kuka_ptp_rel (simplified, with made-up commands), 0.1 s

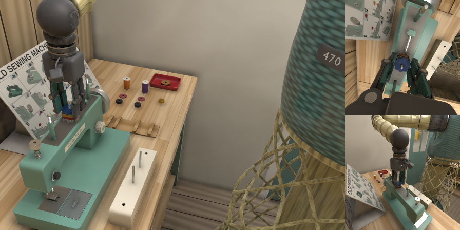R joints 92 80 66 124 78 72 -5, 541 -427 235, 0 0 -100, -77 64 0, 38. Torso joints 844. Base. Camera 634 264 694, -41 -70 -58, -89 45 9

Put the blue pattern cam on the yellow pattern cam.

GRIP(31.8)
